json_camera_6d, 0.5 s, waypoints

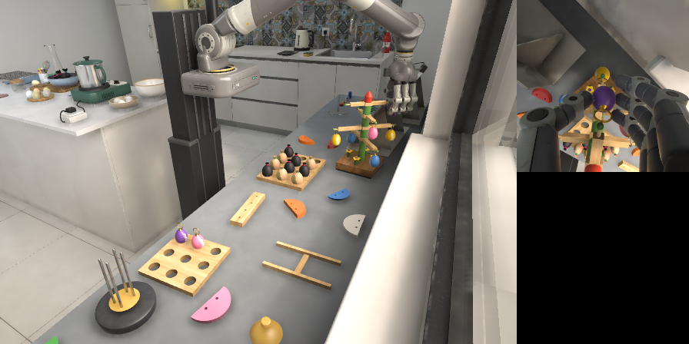R 525 -251 1255, 4 87 50, 17 48 -86, 32, tips 0 -27 175, 30 25 178, 0 28 178, -30 25 178. Base. Camera 1451, -3 -88 -48
{"arm": {"position": [0.525, -0.251, 1.255], "rotation": [0.985, -0.117, 0.127, 0.168, 0.484, -0.859], "gripper": 0.032, "thumb": [0.000, -0.027, 0.175], "index": [0.030, 0.025, 0.178], "middle": [0.000, 0.028, 0.178], "ring": [-0.030, 0.025, 0.178]}, "base": [0.000, 0.000, 0.000]}

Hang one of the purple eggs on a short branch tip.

{"arm": {"position": [0.520, -0.245, 1.258], "rotation": [0.985, -0.117, 0.127, 0.168, 0.484, -0.859], "gripper": 0.017, "thumb": [0.000, -0.025, 0.175], "index": [0.030, 0.026, 0.178], "middle": [0.000, 0.024, 0.177], "ring": [-0.030, 0.026, 0.178]}, "base": [0.000, 0.000, 0.000]}
